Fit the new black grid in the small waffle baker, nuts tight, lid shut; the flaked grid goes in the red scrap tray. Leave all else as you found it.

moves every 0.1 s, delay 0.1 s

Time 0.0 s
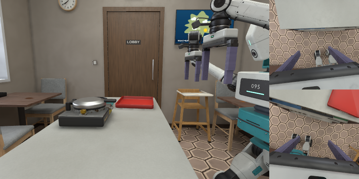C509 R589523484500600500492500600128e623490542 L574516389500600500492500600128e627482348

hold
R500498500 L500498500
R500493500e500493500 L500493500e500493500
R500486500e500486500 L500486500e500486499
R500480500e500480500 L500480500e500480500
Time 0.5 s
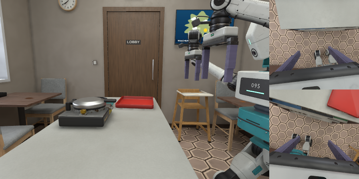C509 R589520484500600500492500600128e623487542 L574512389500600500492500600128e627479348

R500476500e500478499 L500476500e500478502
R500475500e500477498 L500475500e500477503
R500478500e500479499 L500478500e500479501
R500480500e500480500 L500480500e500480500
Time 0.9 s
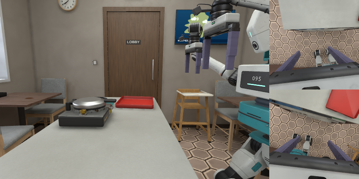C509 R589509484500600500492500600128e623477542 L574502389500600500492500600128e627469349

R500481500e500480500 L500480500e500480499
R500479500e500479500 L500479500e500479500
R500479500e500479500 L500479500e500479500
R500479500e500480500 L500479500e500479500
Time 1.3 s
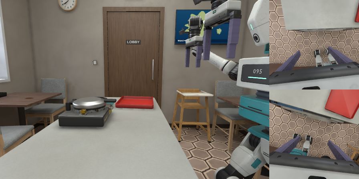C509 R589500484500600500492500600128e623468542 L574493389500600500492500600128e627460349

R500480500e500480500 L500480500e500480500
R500482500e500481500 L500481500e500481499
R500481500e500480500 L500481500e500481499
R500483500e500481501 L500483500e500481498
